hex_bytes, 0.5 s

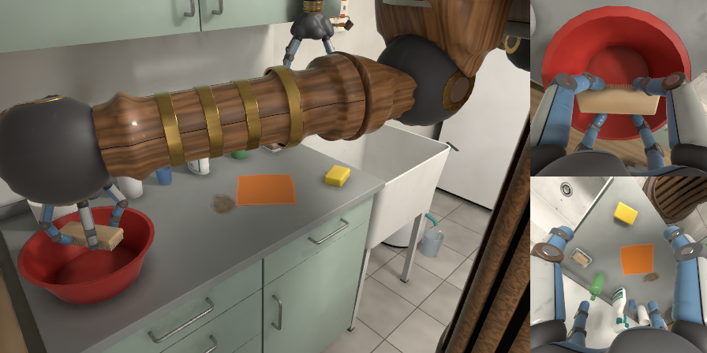R 144 291 1194, 0 100 0, -76 0 -65, 195, tips 0 -110 179, 109 0 179, 0 109 179, -109 0 179. L -404 537 686, 0 100 0, 86 0 51, 77, tips 0 48 178, 48 1 177, -1 -48 178, -48 -1 178. Camera 664, 0 49 87, 100 -1 0

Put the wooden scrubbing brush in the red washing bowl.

8008018008008008000008008008008008008008008008008008008007FC7D5B0F800800800AEE800800800800800800800800800800800800
